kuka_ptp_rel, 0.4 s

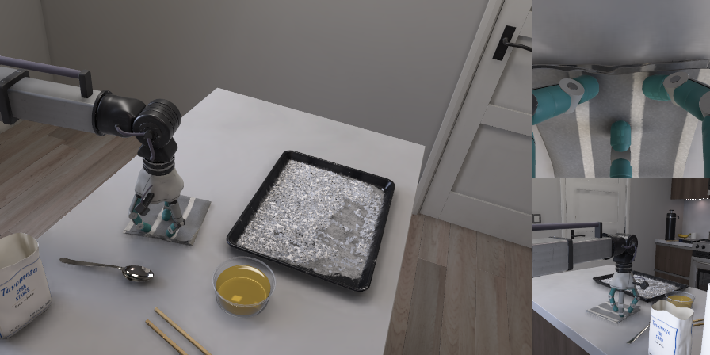R joints -11 132 144 0 -90 -150, 751 139 926, 0 1 -100, -95 32 0, 40, tips 0 -28 145, 24 13 145, -25 14 146. Torso joints 692. Camera 1154 -498 1612, -23 78 -59, 93 36 11

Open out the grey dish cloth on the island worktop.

GRIP(61.1)
SET_thumb({thumb_x 0.0, thumb_y -0.6, thumb_z 0.0})
SET_index({index_x -0.5, index_y 0.4, index_z 0.2})
SET_middle({middle_x 1.2, middle_y 0.4, middle_z -0.2})
